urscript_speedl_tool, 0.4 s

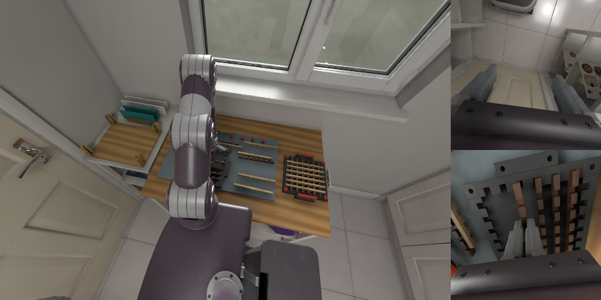R -69 780 432, 0 100 0, -20 0 -98, 8. L -463 637 -148, 0 100 0, -18 0 -98, 94. Base. Head -80 58. Camera 842, 0 85 53, 100 0 0

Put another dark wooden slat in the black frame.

speedl(in_tool([-0.002, 0.003, 0.028, 0.01, -0.07, 0.00]), a=5) # right
rq_move(255) # right
speedl(in_tool([0.000, 0.001, 0.000, 0.00, 0.00, 0.00]), a=5) # left
rq_move(0) # left
set_base([0.000, 0.000, 0.000])
set_head([0.00, 0.00])
